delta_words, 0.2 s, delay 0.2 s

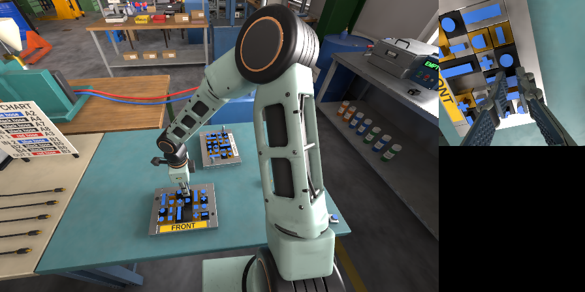R -135 628 360, 0 100 0, -12 1 99, 15. Base. Camera 702, 0 72 69, 100 0 0

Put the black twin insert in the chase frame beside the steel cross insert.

R down 16 tipaway 0 close 9 B500500500
